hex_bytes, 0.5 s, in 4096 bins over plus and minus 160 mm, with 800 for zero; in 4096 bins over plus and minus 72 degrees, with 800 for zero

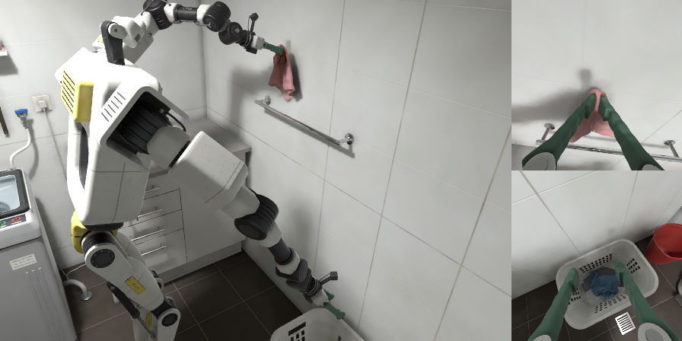R 310 1133 1002, 61 77 18, 28 0 -96, 74. L 100 315 1658, 78 34 52, 55 1 -84, 4. Camera 1776, 0 48 88, 100 -1 0

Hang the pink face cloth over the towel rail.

8008018008008008006738628978DD800800800FFF
